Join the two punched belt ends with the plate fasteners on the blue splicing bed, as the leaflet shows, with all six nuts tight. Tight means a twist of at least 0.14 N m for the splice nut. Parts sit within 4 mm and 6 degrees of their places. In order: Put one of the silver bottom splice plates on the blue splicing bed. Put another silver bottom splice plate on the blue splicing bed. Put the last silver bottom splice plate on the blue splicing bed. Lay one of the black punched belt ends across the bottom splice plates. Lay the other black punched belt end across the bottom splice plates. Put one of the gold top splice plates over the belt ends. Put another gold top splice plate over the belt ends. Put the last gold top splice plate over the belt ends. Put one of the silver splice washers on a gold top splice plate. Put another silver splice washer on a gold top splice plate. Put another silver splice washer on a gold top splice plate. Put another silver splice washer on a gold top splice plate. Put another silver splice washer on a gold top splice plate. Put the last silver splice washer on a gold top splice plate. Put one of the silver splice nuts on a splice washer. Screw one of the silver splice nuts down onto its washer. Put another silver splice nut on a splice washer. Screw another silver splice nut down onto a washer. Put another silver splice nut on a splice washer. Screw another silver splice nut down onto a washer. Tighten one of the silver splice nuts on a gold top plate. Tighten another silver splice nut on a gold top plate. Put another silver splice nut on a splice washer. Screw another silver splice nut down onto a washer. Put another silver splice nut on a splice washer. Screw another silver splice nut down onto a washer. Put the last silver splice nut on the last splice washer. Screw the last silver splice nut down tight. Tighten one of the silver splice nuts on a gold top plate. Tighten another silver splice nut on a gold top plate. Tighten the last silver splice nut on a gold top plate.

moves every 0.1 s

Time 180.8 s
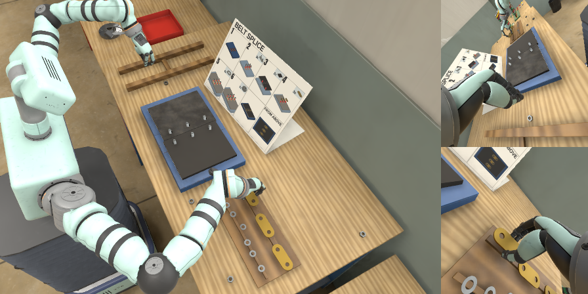C556 R524745367501600499589500545030t513519605i518560605m504561605e465691293 L431721490499600500422499563000t511460602i518463604m503459605e344689516

R495479507
R494477510
R491477516
R488478522
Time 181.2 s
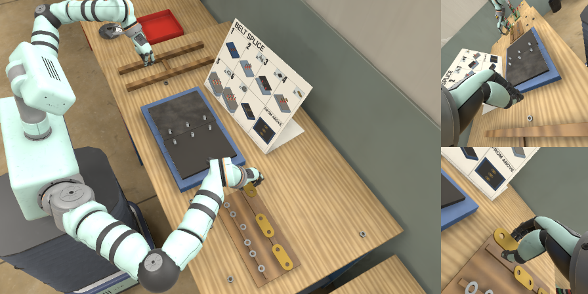C556 R521736372501600499589499545030t513519605i518560605m504561605e467689295 L431721490499600500422499563000t511460602i518463604m503459605e344689516

R486484529500501500500e512494520
R483491536
R481495539
R481497539500501500500
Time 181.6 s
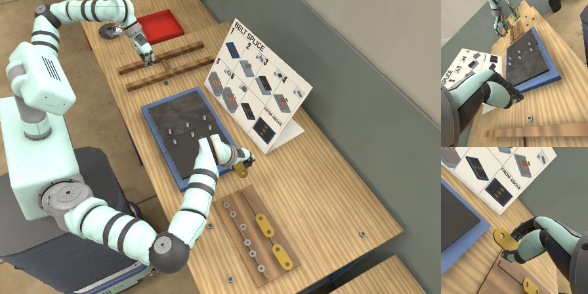C556 R515732387501600499590500544030t513519605i518560605m504561605e472687305 L431721490499600500422499563000t511460602i518463604m503459605e344689516

R481498539
R481498539
R481498538501501499500
R481499538
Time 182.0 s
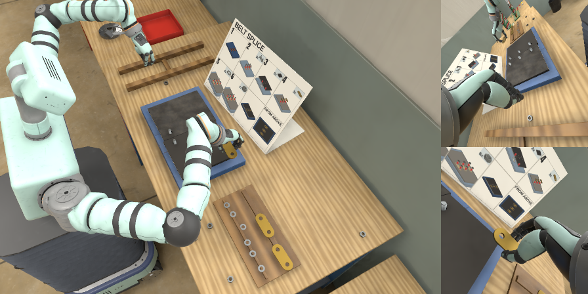C556 R508732403501600499590500543030t513519605i518560605m504561605e477687320 L431721490499600500422499563000t511460602i518463604m503459605e344689516

R480499538
R480500538500501500500
R480499538
R481499537
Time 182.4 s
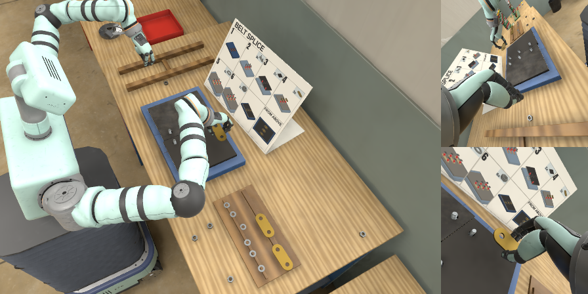C556 R498732423501600499591499542030t513519605i518560605m504561605e479686338 L431721491499600500422499563000t511460602i518463604m503459605e344689516

R482501535501501500500
R483502532
R486507525
R489513519
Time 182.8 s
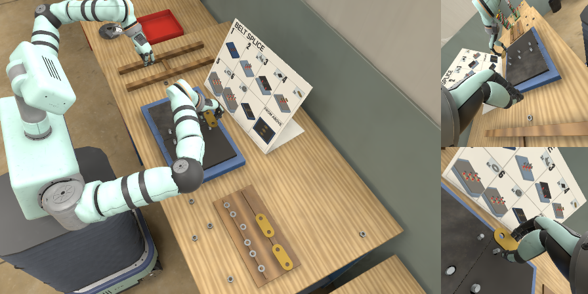C556 R491735437501600499591499541030t513519605i518560605m504561605e478687353 L431721491499600500422499563000t511460602i518463604m503459605e344689516

R492515512
R495513506
R497511503
R498508501
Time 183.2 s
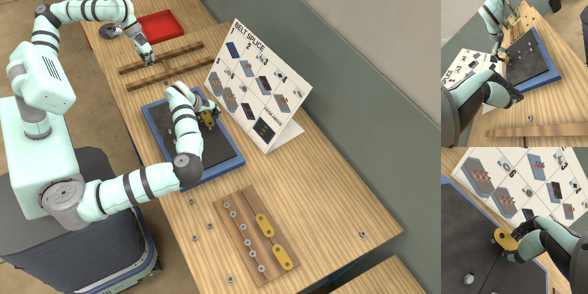C556 R489741441501600500591499541030t513519605i518560605m504561605e477690357 L431721491499600500422499563000t511460602i518463604m503459605e344689516

hold
R499499499
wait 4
R500498498
hold
hold
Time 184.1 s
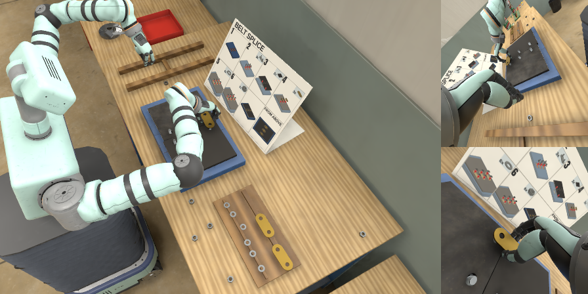C556 R489743442501600500591499541030t513519605i518560605m504561605e477691357 L431721491499600500422499563000t511460602i518463604m503459605e344689516

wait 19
Rt500511498m500495499
hold
hold
hold
hold
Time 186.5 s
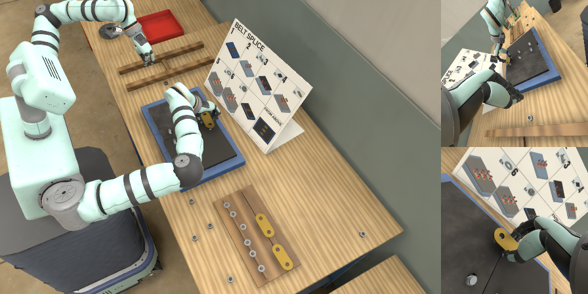C556 R489743442501600500591499541030t513518605i518560605m504560605e477691357 L431721491499600500422499563000t511460602i518463604m503459605e344689516

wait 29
Rt502512498i500493499m499496498
hold
hold
hold
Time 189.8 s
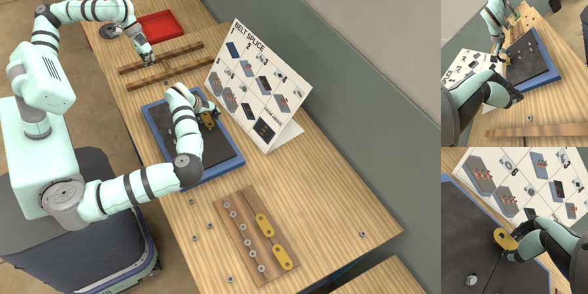C556 R489743442501600500591499541030t514518605i518560605m503560605e477691357 L431721491499600500422499563000t511460602i518463604m503459605e344689516

hold
hold
Rt500511497
hold
hold
